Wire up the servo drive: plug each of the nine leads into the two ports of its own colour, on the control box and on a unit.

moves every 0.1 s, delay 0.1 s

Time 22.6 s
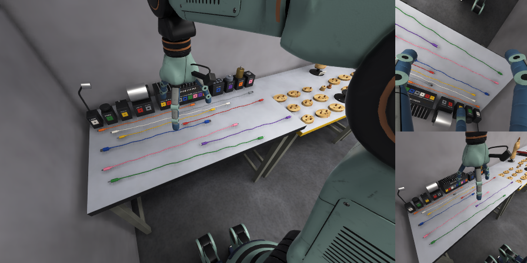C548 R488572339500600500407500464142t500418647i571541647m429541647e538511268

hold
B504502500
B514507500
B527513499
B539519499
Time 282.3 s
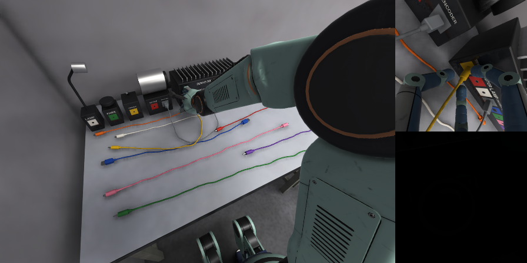C548 R489605386467558575568459561033t500478645i526512646m481511647e537515276

Ri499501501
Rm501499499
Rt500501500
Ri499500500
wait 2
R500499500
R501497499
R501493498
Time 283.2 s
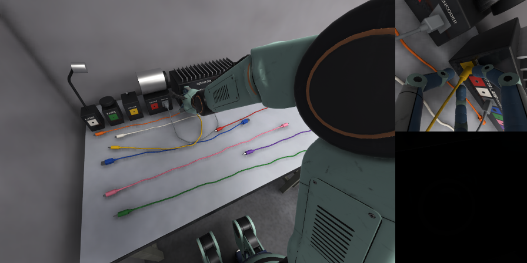C548 R489604386467558575568459561031t500479647i525514647m482510646e537515276

R501490497
R502488495
R503487493
R505489492
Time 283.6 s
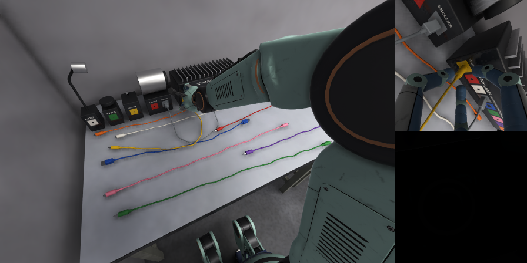C548 R489600384467558575568459561031t500479647i525514647m482510646e538513273

R505491491
R505495491
R504497492
R502499495
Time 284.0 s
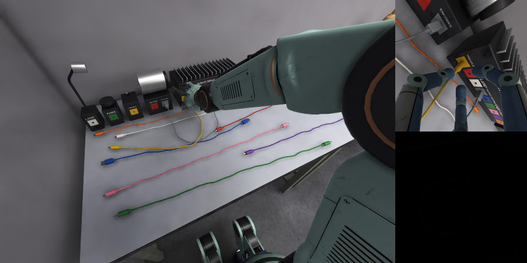C548 R492596380467557575568459561031t500479647i525514647m482510646e541511268

R501499497
hold
hold
hold
R500498500
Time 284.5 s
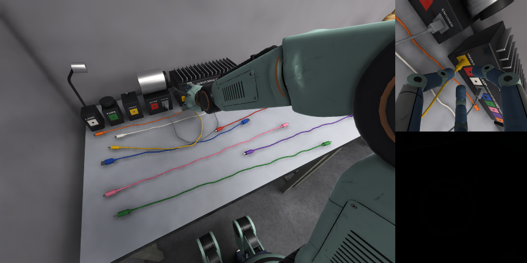C548 R492596379467558575568459561031t500479647i525514647m482510646e541511266

R501492499e501493499
R501485499e501485498
R500478499e500480498
R500474500e501478497
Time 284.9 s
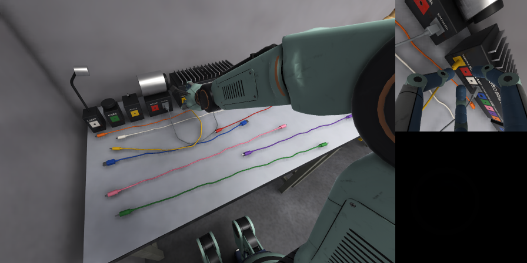C548 R493594379467558575568459561031t500479647i525514647m482510646e542511266

R500474500e501477498
R500477500e500478499
R500480500e500479500
R500481500e499479501
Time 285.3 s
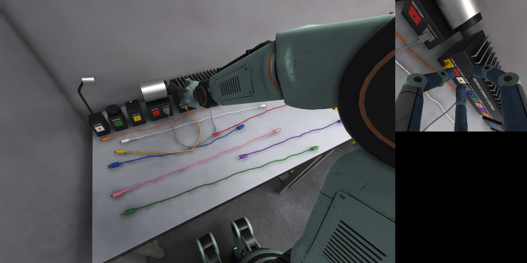C548 R490595384467558575567459561031t500479647i525514647m482510646e541514270

R500481501e499480502
R499480501e499480501
R499481501e499480501
R500482501e499480501
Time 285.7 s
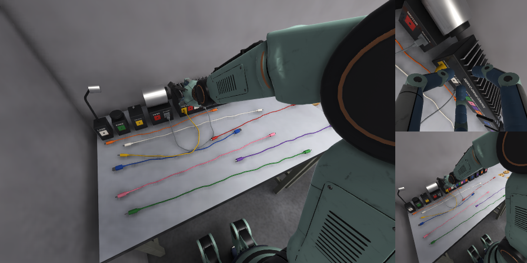C549 R490591384467558575567459561031t500479647i525514647m482510646e540509270

R500485500e499481502
R500490500e499485503
hold
hold
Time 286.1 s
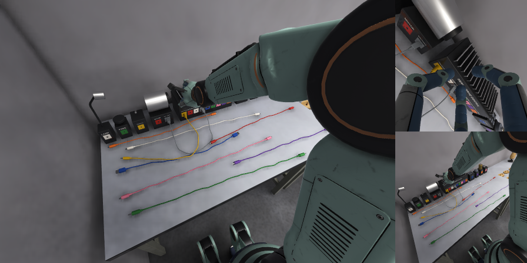C548 R489599389467558575568459561031t500479647i525514647m482510646e539514276

hold
hold
hold
R499502497500499500500
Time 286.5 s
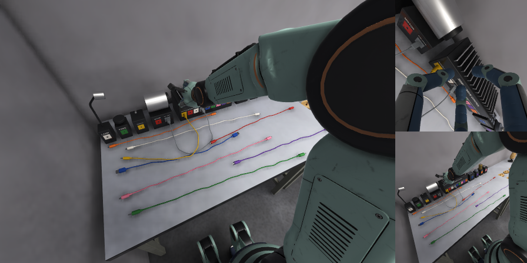C548 R489600389467558575568459561031t500479647i525514647m482510646e538514276

R499505492
R497511485501497501500
R494517478501496501500
R489521472501494501500
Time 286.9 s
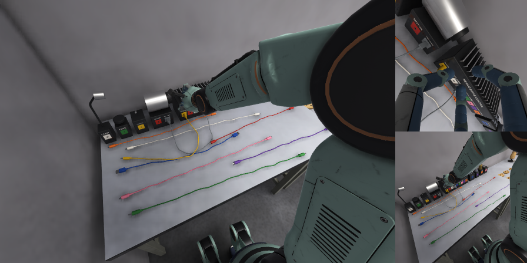C548 R488603384464557574566459563031t500479647i525514647m482510646e539514275

R485523469502492501500
R481523471501490501500
R478521475501488500500
R474519478500485500500
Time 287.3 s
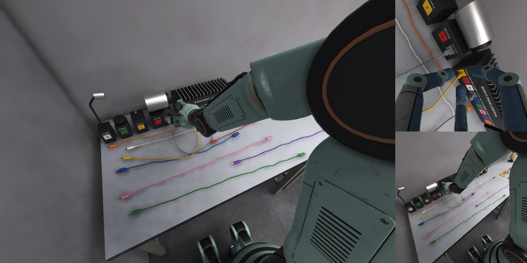C548 R481613371454555570558458570031t500479647i525514647m482510646e538514275

R473516479500483500500
R472514480500482500500
R472512482500482500500
R471510483499482501500
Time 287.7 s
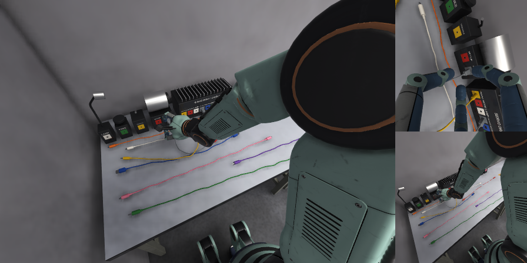C548 R468620362439554557539457582031t500479647i525514647m482510646e535516280

R470509484499482501500
R468511484500482500500
R467512485500482500500
R466513484500482500500
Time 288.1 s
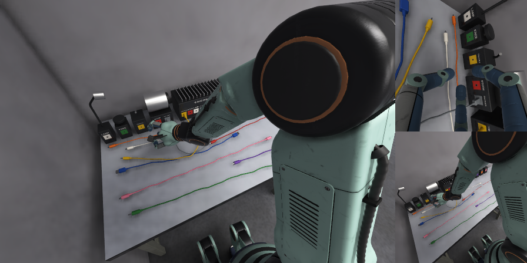C548 R454624354426555539516458589031t500479647i525514647m482510646e530520286

R466513483500482500500
R464512482500482501500
R463512482500483501500
R465514484500483500500
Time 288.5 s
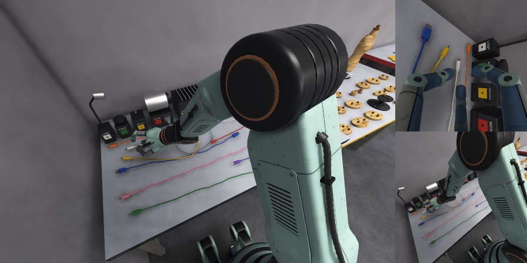C548 R438630346418554517491458590031t500479647i525514647m482510646e523526293

R470515488500484500500
R479517493499488500500
R487518495499492500500
R493515497
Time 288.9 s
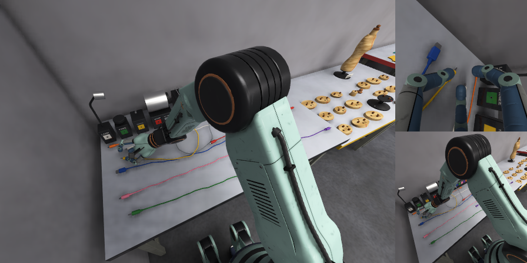C548 R427637340416555500473459587031t500479647i525514647m482510646e515534299

R496510499
R499505500
hold
hold
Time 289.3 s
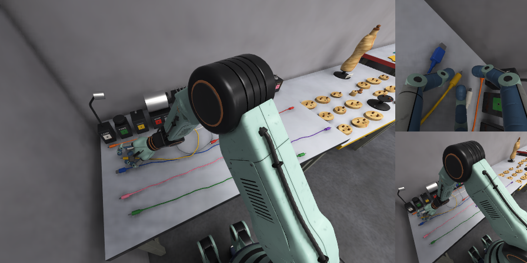C548 R425641340416555498471459586031t500479647i525514647m482510646e513537302

R500500500
hold
R499500500
R498500501
R498501503
R497503504501500501500
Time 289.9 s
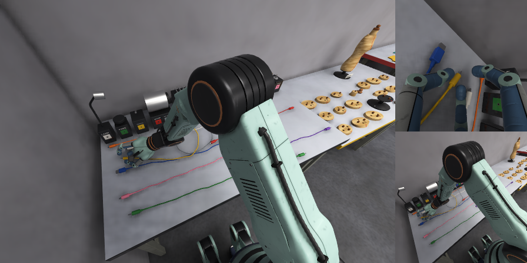C548 R425641340416555499471459586031t500479647i525514647m482510646e512537302

R497504504
R498505504
R499505503
R500505501
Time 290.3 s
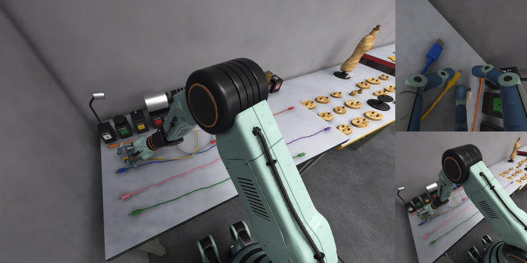C548 R424643342416554499472458586031t500479647i525514647m482510646e511539303

R500505500
R500505500
R500503500
R500501500
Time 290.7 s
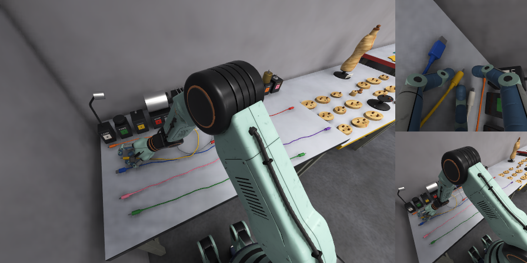C548 R424645342416554499472458586031t500479647i525514647m482510646e510541304

hold
hold
Rt500509500i497498500m506497500
Rt500512500
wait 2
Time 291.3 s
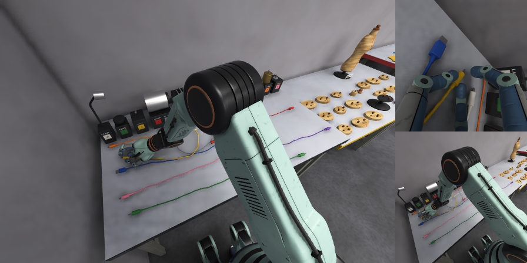C548 R424645342416554499472458586021t500488647i523512647m486508647e510541304

Rm505496499
Rm507494498
Rm509492497
Rm509491496
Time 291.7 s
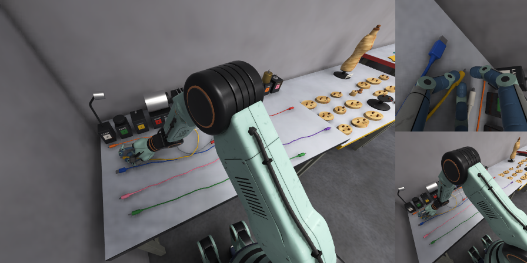C548 R424645342416554499472458586018t500489648i522512647m487508648e510541304

Rm509491494
Rm508491493
hold
hold
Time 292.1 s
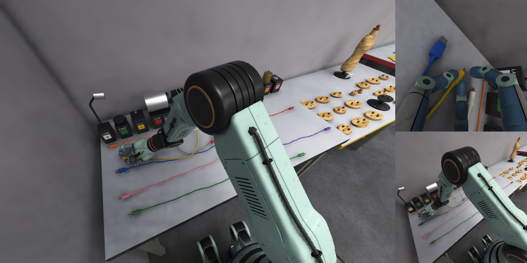C548 R424645342416554499472458586017t500486649i522512647m491506646e510541304

Rt500488499m492505500
Rt500489497m490506500
Rt500489497m490506500
Rt500490499m495503501
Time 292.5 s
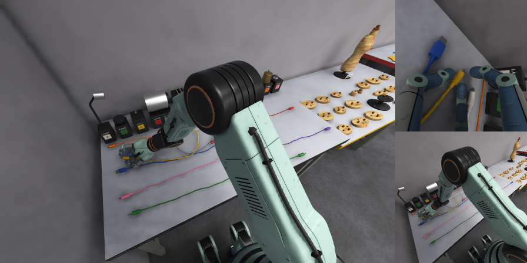C548 R424645342416554499472458586028t500478646i522512647m485510645e510541304

Rt500494502m501499501
Rt500498505m504498501
hold
hold
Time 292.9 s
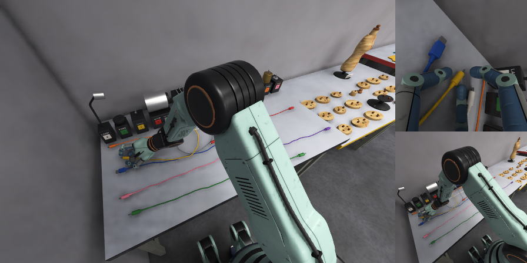C548 R424645342416554499472458586030t500476647i522512647m484510647e510541304

hold
R499500500500504500500
R499498500500506500500
R499498500500504500500
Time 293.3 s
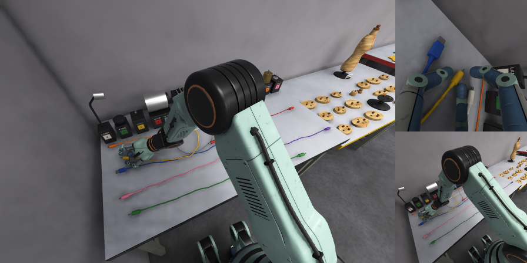C548 R424644342416554502475458587029t500476649i522512647m486509646e511540304

Rt500499501
Rm500499500
hold
Rt500500501
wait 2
R500497500
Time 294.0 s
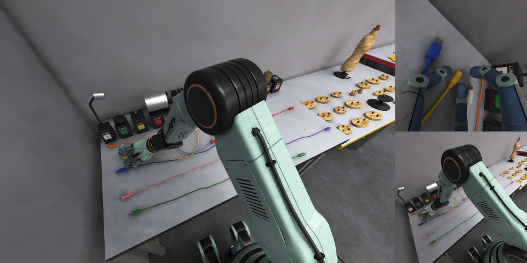C548 R424644342416554504477458588029t500474651i522512647m486509646e511539303

R499495500
R499496500
R500498501
hold
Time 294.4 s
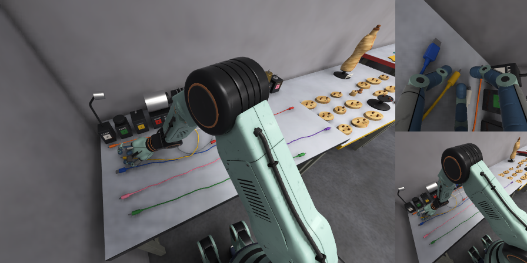C548 R423643342416554504477458588030t500474651i522512647m486509646e511539302

hold
Rt500506497
Rt500508496
Rt500507496
Rt500504498
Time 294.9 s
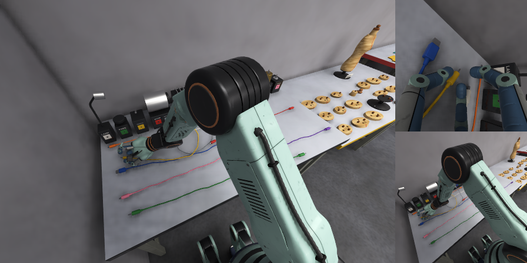C548 R423642342416554504477458588026t500479649i522512647m486509646e511538302

hold
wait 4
R500501500
R500502500
R500504500500500499500
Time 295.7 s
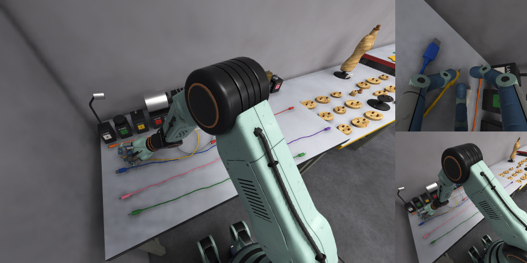C548 R423643342416554504477458588024t500483647i522512647m486509646e511539302

R500505501
R500505501
R500505501
R500504500
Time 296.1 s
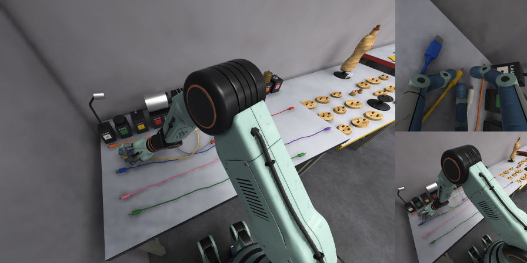C548 R423645343416555504477458588024t500483647i522512647m486509646e510540303

hold
R499501499
hold
hold
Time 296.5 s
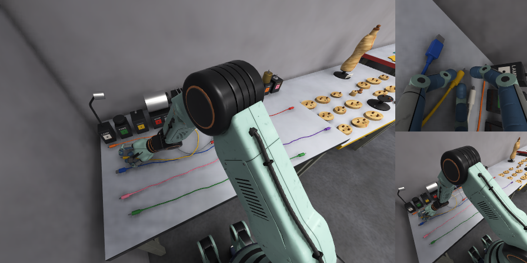C548 R423646342416555504477458588023t500483647i522512647m486509646e510540304

Rt500499500
Rt500503500m503498501
Rt500506500m503498501
Rt500507500m502498500
Rm502498499
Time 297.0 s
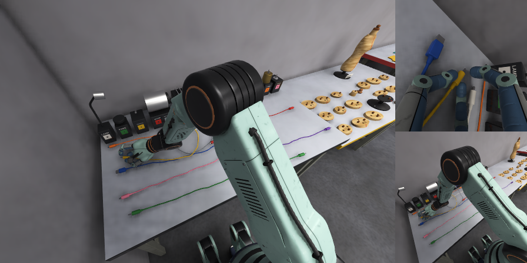C548 R423646342416555504477458588020t500486647i522512647m487508648e510540304

Rt500503498m504496497
Rm505495496
Rt500500497m507493495
Rt500500497m507492495
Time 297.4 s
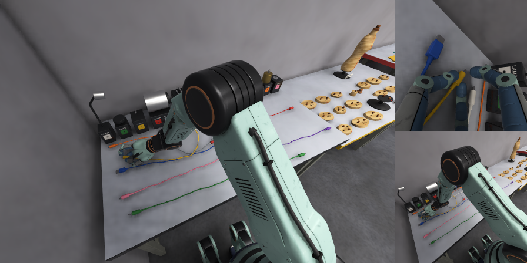C548 R423646342416555504477458588019t500487647i522512647m488508647e510540304

Rt500500497m506492495
hold
hold
hold
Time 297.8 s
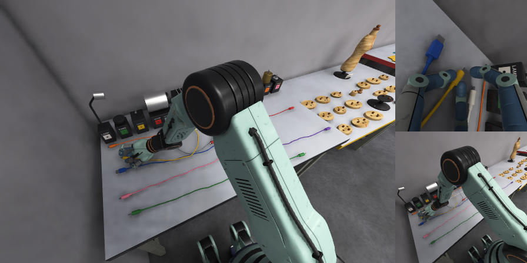C548 R423646342416555504477458588019t500483645i522512647m491505644e510540304

R501497500
R501493501
R501487500501501499500
R501483500501504499500
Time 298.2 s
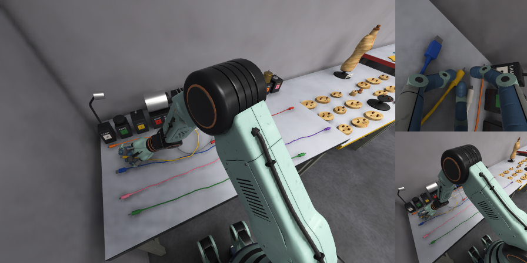C548 R424644343416555504477458588019t500483645i522512647m491505644e511539303

R501485502500509500500
R503490505500513501500
R506492509500515500500
R508493512500516500500
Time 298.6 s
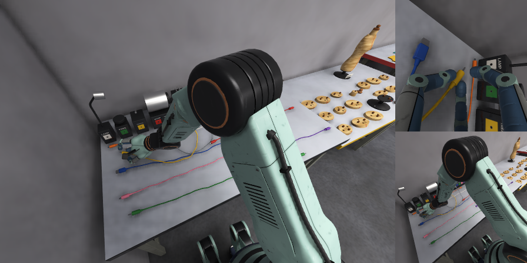C548 R425638345418555517490458590019t500483645i522512647m491505644e513534298

R508495514500516500500
R508496515500516500500
R508498515500516500500
R508499514501516500500
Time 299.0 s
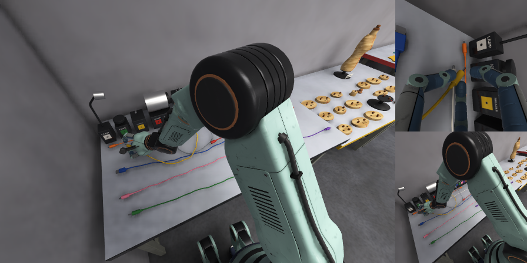C548 R428636351424555536512458590019t500483645i522512647m491505644e514531295

R507500512501516500500
R506500510500516500500
R508500510500516500500
R510500509500516500500
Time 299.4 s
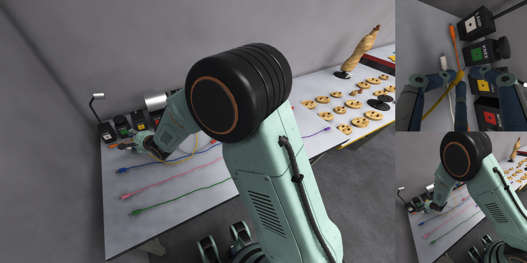C548 R432635357435554552533458585019t500483645i522512647m491505644e512531293

R510500509500516500500
R508499508500516500500
R507500509500516500500
R505500509500516499500
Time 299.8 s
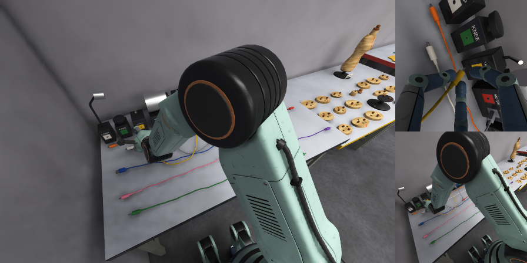C548 R436635361449555566552458575019t500483645i522512647m491505644e511530291

R502500510500516499500
R499500511500515500500
R497501514500510500500
R495501515500505500500
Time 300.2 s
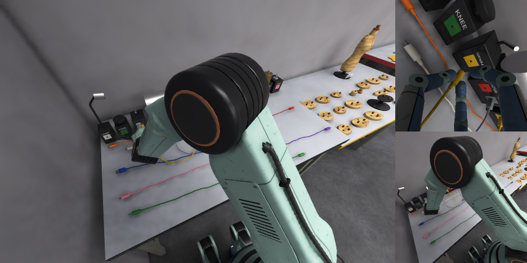C548 R437635366465555576566458562019t500483645i522512647m491505644e506533290

R495501512
R496500508
R498500504
hold
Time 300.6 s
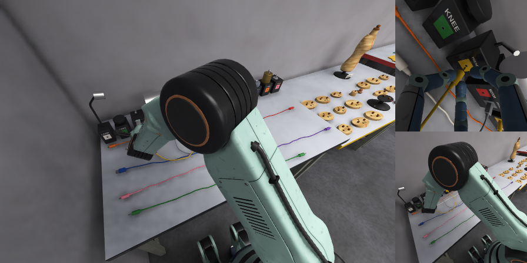C548 R435636371467555577568458560019t500483645i522512647m491505644e504535292

hold
R500501502
R500503505
R500503505
R499501503
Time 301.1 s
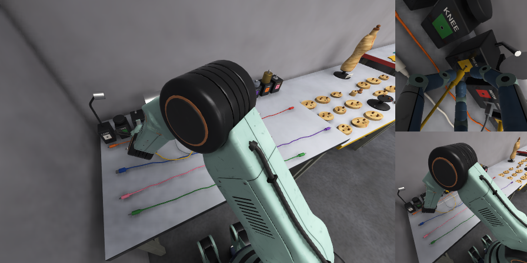C548 R435636372467555577568458560019t500483645i522512647m491505644e504536293

hold
hold
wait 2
R500501501
R500500502
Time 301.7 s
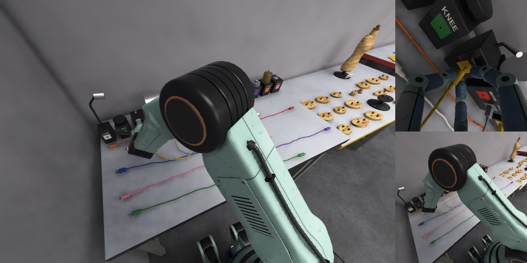C548 R435637373466555577568458560019t500483645i522512647m491505644e504537293

R499500503
R499500503
R499501502
hold
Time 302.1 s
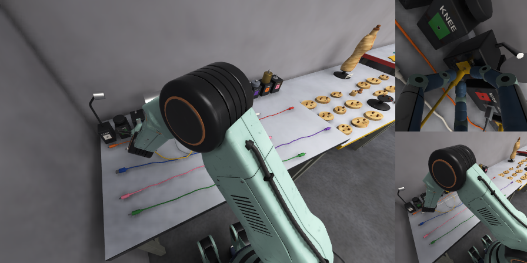C548 R435637374467555577568458560019t500483645i522512647m491505644e503537294

R499500501
hold
hold
Rt500507502i491496500m496502500
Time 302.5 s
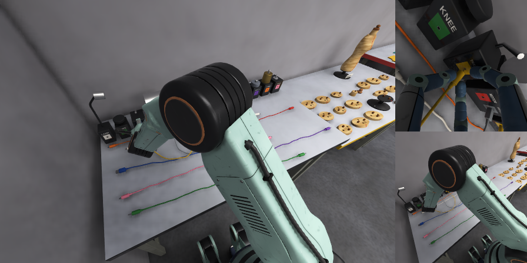C548 R434637374467555577568458560019t500483645i522512647m491504644e503537294

Rt500511502i489495500m493504499
Rt500511502i490495500m491505499
Rt500513499m493503498
Rt500509498m497500499
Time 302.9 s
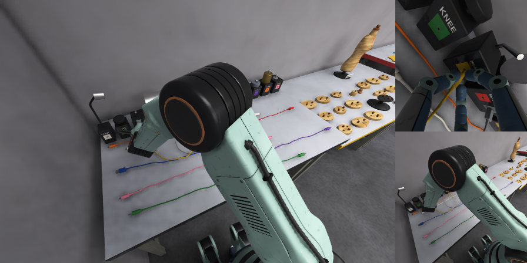C548 R434637374466555577568458560012t500491649i512507647m484509643e503537294

Rt500504496m503496499
Rt500491498m508493501
hold
Rt500494501m504499502
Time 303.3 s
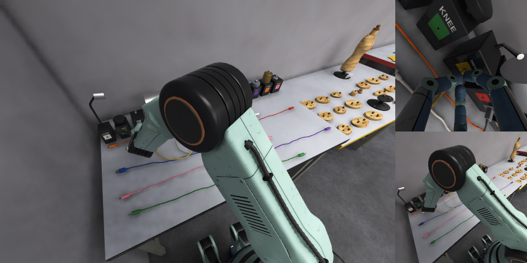C548 R434637374467555577568458560009t500492646i511506647m486506643e503537294

Rm502501502
Rm501501502
hold
Rm502500501
R500499501
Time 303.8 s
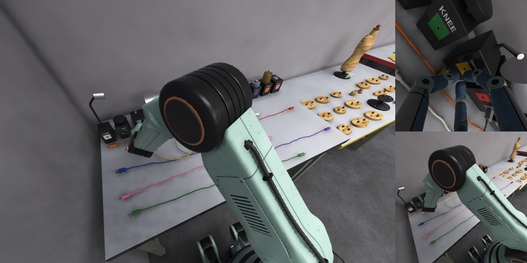C548 R434637374467555577568458560009t500488647i511506647m489506646e503537294

hold
R500499501
R500499501
hold
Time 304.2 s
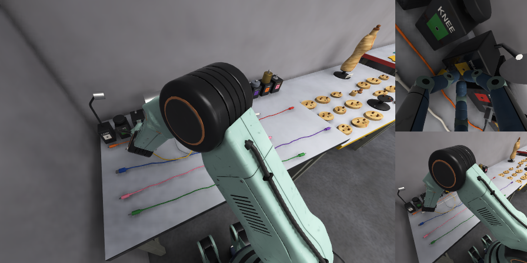C548 R434637375467555577568458560008t500488647i511506647m490506647e503537294

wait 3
R499501499500499500500
R498502497
R498503495500499500500
R497504494500498500500
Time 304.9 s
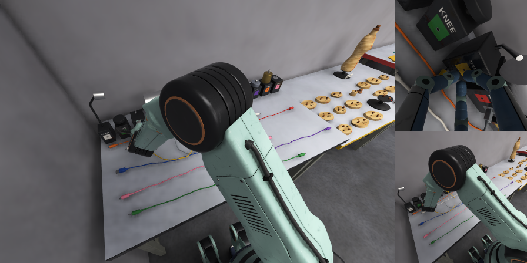C548 R434637374466555576567458561008t500488647i511506647m490506647e503537294

R496504493500497500500
R496504493501497500500
R496505493501498501500
R497505495500498501500
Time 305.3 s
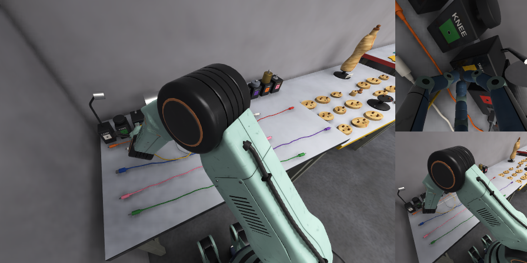C548 R432639371463554575565457563008t500488647i511506647m490506647e502538294

R498503496
R498502497500499500500
hold
R499501499
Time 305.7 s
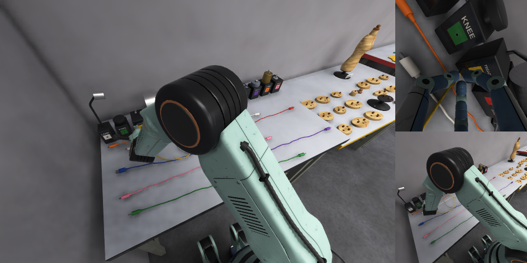C548 R431640369461554575564458564008t500488647i511506647m490506647e502538294

hold
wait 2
Rt500495500i509505499m495503500
hold
Ri510505500
